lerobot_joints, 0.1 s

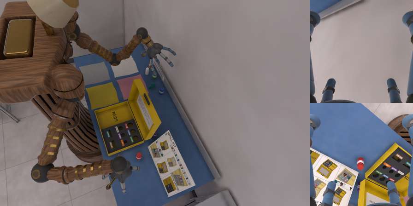R joints -53 -63 93 126 69 -108 -95, 268 -659 1139, 0 0 -100, 0 100 0, 195, tips 0 -110 179, 109 0 179, 0 109 179, -109 0 179. L joints 11 32 -23 125 31 -105 -31, 715 43 1309, 58 -46 -68, -19 74 -65, 195, tips 0 110 179, 110 0 179, 0 -110 178, -110 0 179. Torso joints 534. Base. Camera 289 -859 2392, 21 46 -86, 97 -24 11
{"right_j1.pos": -53.0, "right_j2.pos": -62.8, "right_j3.pos": 93.3, "right_j4.pos": 126.4, "right_j5.pos": 69.2, "right_j6.pos": -108.2, "right_j7.pos": -94.8, "right_grip.pos": 100, "right_thumb_x.pos": 0.0, "right_thumb_y.pos": -109.6, "right_thumb_z.pos": 178.9, "right_index_x.pos": 109.4, "right_index_y.pos": -0.1, "right_index_z.pos": 179.0, "right_middle_x.pos": 0.0, "right_middle_y.pos": 109.4, "right_middle_z.pos": 179.0, "right_ring_x.pos": -109.4, "right_ring_y.pos": -0.1, "right_ring_z.pos": 179.0, "left_j1.pos": 11.2, "left_j2.pos": 32.4, "left_j3.pos": -22.7, "left_j4.pos": 124.6, "left_j5.pos": 31.3, "left_j6.pos": -105.1, "left_j7.pos": -30.6, "left_grip.pos": 100, "left_thumb_x.pos": 0.0, "left_thumb_y.pos": 109.8, "left_thumb_z.pos": 178.8, "left_index_x.pos": 109.8, "left_index_y.pos": 0.0, "left_index_z.pos": 178.8, "left_middle_x.pos": 0.4, "left_middle_y.pos": -110.1, "left_middle_z.pos": 178.4, "left_ring_x.pos": -109.8, "left_ring_y.pos": 0.0, "left_ring_z.pos": 178.8, "t1.pos": 533.7, "forward.pos": 0.0, "left.pos": 0.0, "turn_left.pos": 0.0}

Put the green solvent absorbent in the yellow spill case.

{"right_j1.pos": -53.0, "right_j2.pos": -62.8, "right_j3.pos": 93.3, "right_j4.pos": 126.4, "right_j5.pos": 69.2, "right_j6.pos": -108.2, "right_j7.pos": -94.8, "right_grip.pos": 100, "right_thumb_x.pos": 0.0, "right_thumb_y.pos": -109.6, "right_thumb_z.pos": 178.9, "right_index_x.pos": 109.3, "right_index_y.pos": -0.1, "right_index_z.pos": 179.0, "right_middle_x.pos": 0.0, "right_middle_y.pos": 109.3, "right_middle_z.pos": 179.0, "right_ring_x.pos": -109.3, "right_ring_y.pos": -0.1, "right_ring_z.pos": 179.0, "left_j1.pos": 16.9, "left_j2.pos": 36.0, "left_j3.pos": -29.1, "left_j4.pos": 122.0, "left_j5.pos": 35.9, "left_j6.pos": -104.7, "left_j7.pos": -38.1, "left_grip.pos": 100, "left_thumb_x.pos": 0.0, "left_thumb_y.pos": 109.8, "left_thumb_z.pos": 178.8, "left_index_x.pos": 109.8, "left_index_y.pos": 0.0, "left_index_z.pos": 178.8, "left_middle_x.pos": 0.4, "left_middle_y.pos": -110.0, "left_middle_z.pos": 178.4, "left_ring_x.pos": -109.8, "left_ring_y.pos": 0.0, "left_ring_z.pos": 178.8, "t1.pos": 533.8, "forward.pos": 0.0, "left.pos": 0.0, "turn_left.pos": 0.0}
